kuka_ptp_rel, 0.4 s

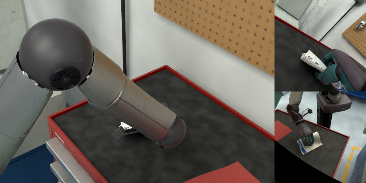R joints 78 38 21 105 66 46 -133, 433 -313 22, 33 4 -94, 89 31 33, 8, tips 15 36 124, 21 58 125, 4 59 125, -13 54 122, -28 56 110. Torso joints 718. Camera -317 -375 720, 79 9 -60, 12 -99 1

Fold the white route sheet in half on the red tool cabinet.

PTP_REL {A1 -12.83, A2 -3.00, A3 -8.91, A4 -4.10, A5 -16.34, A6 -2.59, A7 21.20}
